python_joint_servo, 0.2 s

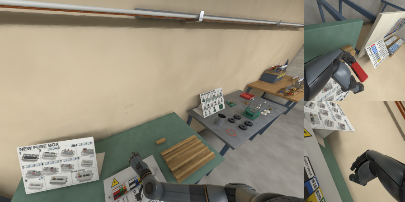R joints 13 32 -70 87 -78 -47 90, 487 -4 980, 75 -7 -66, 57 58 59, 10, tips 17 33 124, 25 60 124, 6 60 125, -13 40 67. L joints -39 54 -47 93 -70 -91 -31, 170 482 1009, 57 65 50, -25 -44 86, 72, tips 17 -3 123, 28 -91 124, 6 -91 124, -17 -91 121. Torso joints 891. Base. Head -14 34. Camera 136 -22 1664, 80 -20 -56, -25 -97 0
right.servo_j([0.224, 0.558, -1.225, 1.519, -1.353, -0.816, 1.571])
right.gripper.move(0.010)
right.move_thumb(0.017, 0.033, 0.124)
right.move_index(0.025, 0.060, 0.124)
right.move_middle(0.006, 0.060, 0.125)
right.move_ring(-0.013, 0.040, 0.067)
left.servo_j([-0.677, 0.946, -0.817, 1.616, -1.218, -1.580, -0.546])
left.gripper.move(0.072)
left.move_thumb(0.017, -0.003, 0.123)
left.move_index(0.028, -0.091, 0.124)
left.move_middle(0.006, -0.091, 0.124)
left.move_ring(-0.017, -0.091, 0.121)
torso.move(0.891)
base.move(0.000, 0.000, 0.000)
head.move(-0.250, 0.599)

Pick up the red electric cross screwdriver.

right.move_index(0.024, 0.061, 0.124)
right.move_ring(-0.013, 0.040, 0.066)
left.servo_j([-0.672, 0.985, -0.838, 1.601, -1.204, -1.602, -0.778])
left.move_thumb(0.017, -0.002, 0.123)
left.move_index(0.027, -0.090, 0.124)
left.move_middle(0.006, -0.091, 0.125)
head.move(-0.251, 0.598)
